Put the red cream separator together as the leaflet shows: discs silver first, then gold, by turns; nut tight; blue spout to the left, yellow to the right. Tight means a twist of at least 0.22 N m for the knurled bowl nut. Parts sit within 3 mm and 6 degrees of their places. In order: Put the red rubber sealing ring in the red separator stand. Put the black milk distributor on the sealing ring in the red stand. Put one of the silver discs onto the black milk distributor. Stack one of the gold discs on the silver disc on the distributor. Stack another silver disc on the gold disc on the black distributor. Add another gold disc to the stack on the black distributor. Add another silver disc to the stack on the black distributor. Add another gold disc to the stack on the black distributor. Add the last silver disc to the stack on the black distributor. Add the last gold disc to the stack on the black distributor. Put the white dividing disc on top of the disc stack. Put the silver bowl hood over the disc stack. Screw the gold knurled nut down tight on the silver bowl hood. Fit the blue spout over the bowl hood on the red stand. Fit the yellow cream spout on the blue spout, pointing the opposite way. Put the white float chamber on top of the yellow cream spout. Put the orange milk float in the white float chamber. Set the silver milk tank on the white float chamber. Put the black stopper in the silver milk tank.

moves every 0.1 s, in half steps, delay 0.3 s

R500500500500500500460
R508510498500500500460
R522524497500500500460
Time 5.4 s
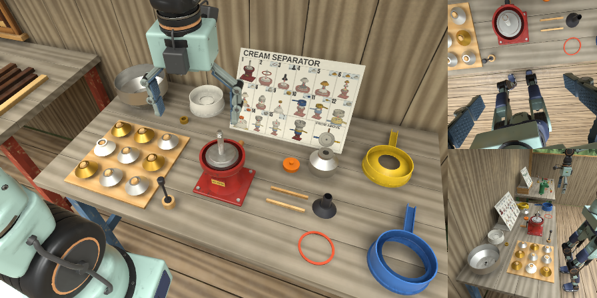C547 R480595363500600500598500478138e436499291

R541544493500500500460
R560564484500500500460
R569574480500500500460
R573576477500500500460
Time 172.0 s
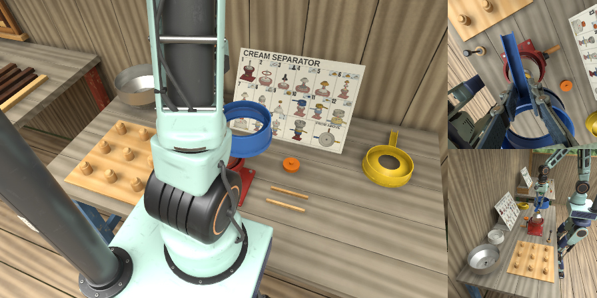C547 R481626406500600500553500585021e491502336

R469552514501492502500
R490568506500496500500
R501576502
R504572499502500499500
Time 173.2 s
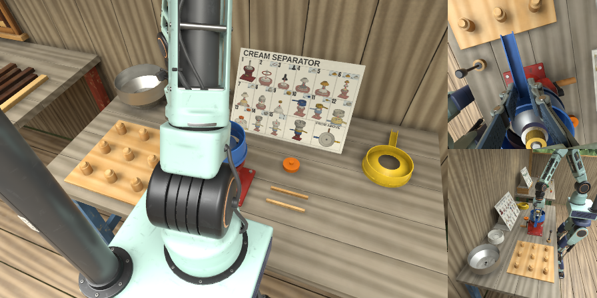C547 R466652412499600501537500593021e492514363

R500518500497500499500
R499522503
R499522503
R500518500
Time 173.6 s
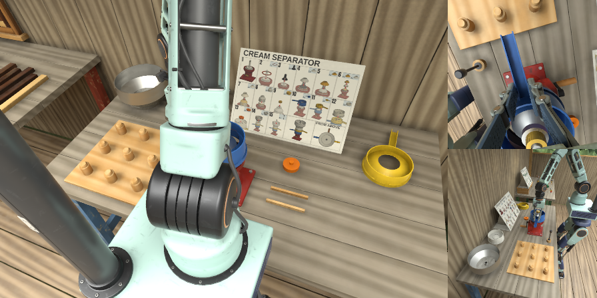C547 R466654412499600500537500593021e491514363

R500512500
hold
R500500500
hold
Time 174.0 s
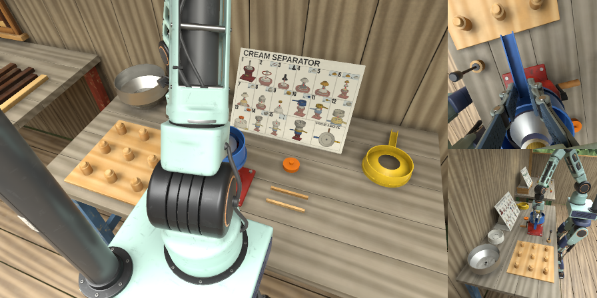C547 R466658413500600499537501593021e491517367

hold
R500500500500500500518
hold
hold
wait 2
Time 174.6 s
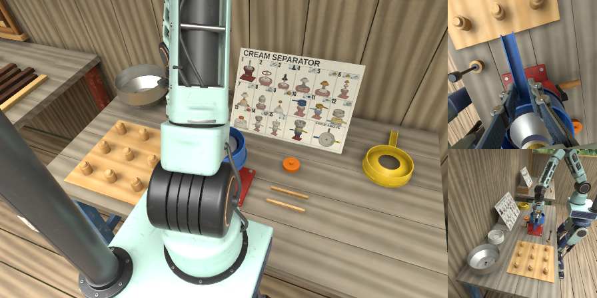C547 R466659413500600500537501593022e491517368

hold
R500496500
R500478500
R502456499500502500500
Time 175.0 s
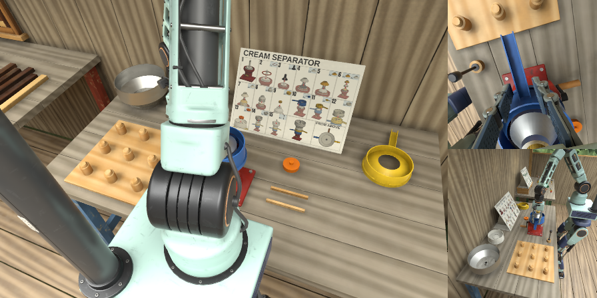C547 R466659413500600499537501593039e491517368

R513428501500504500500
R530410505501510502500
R556422510501518504500
R581444513502526506500
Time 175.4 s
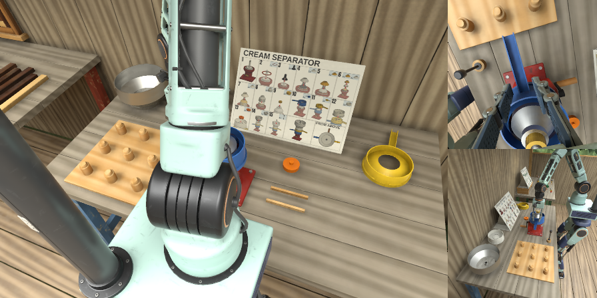C547 R466652413500600500538500592040e491515364

R597466515503530507500
R603484515503532507504
R607500514504532505500
R606512512504530505500
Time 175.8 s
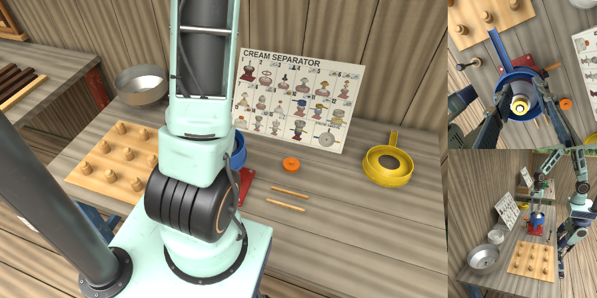C547 R480636415497600502552500585040e496508351

R603520511504530505500
R601524509505530502500
R603530511505530502500
R605530514505530502500
